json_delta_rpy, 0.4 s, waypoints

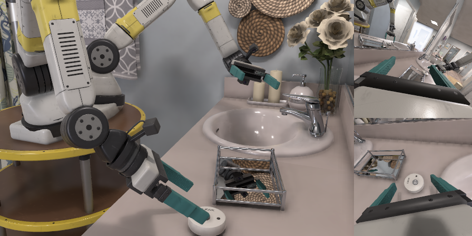R 590 -317 72, 64 41 -64, 55 -84 0, 110. L 639 177 225, 48 -87 -7, -83 -48 27, 110. Camera 780 -888 443, -35 88 -31, 93 36 0

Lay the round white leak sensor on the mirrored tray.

{"right": {"position": {"x": 24.3, "y": 16.1, "z": -44.2}, "rotation": {"roll": 0.0, "pitch": 0.0, "yaw": -0.1}}, "left": {"position": {"x": 0.3, "y": 0.0, "z": -0.2}}}
